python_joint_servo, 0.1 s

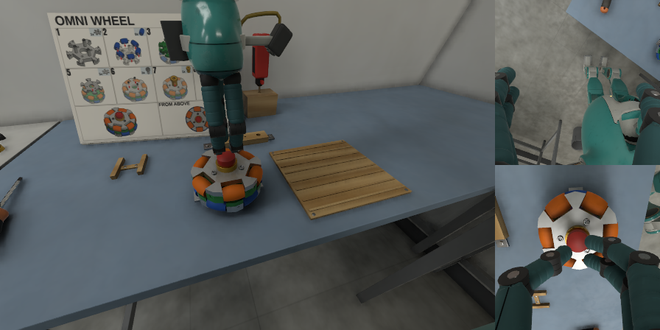R joints 81 68 -76 129 -94 81 109, 341 -188 117, 0 0 -100, -86 50 0, 13, tips 0 -15 145, 12 16 146, -12 14 147. L joints 127 79 -78 102 -54 109 -33, 362 239 451, 0 0 -100, 0 -100 0, 126, tips 0 75 145, 12 -74 147, -12 -74 147. Torso joints 483. Base. Head -46 41. Camera 167 -60 247, 53 -54 -65, -71 -70 0
right.servo_j([1.410, 1.192, -1.322, 2.255, -1.644, 1.410, 1.900])
right.gripper.move(0.013)
right.move_thumb(0.000, -0.015, 0.145)
right.move_index(0.012, 0.016, 0.146)
right.move_middle(-0.012, 0.014, 0.147)
left.servo_j([2.223, 1.373, -1.370, 1.781, -0.942, 1.896, -0.582])
left.gripper.move(0.126)
left.move_thumb(0.000, 0.075, 0.145)
left.move_index(0.012, -0.074, 0.147)
left.move_middle(-0.012, -0.074, 0.147)
torso.move(0.483)
base.move(0.000, 0.000, 0.000)
head.move(-0.795, 0.710)

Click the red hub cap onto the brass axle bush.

right.servo_j([1.404, 1.188, -1.326, 2.254, -1.654, 1.406, 1.904])
right.gripper.move(0.004)
right.move_thumb(0.000, -0.010, 0.145)
right.move_index(0.012, 0.012, 0.146)
right.move_middle(-0.012, 0.009, 0.147)
head.move(-0.794, 0.708)
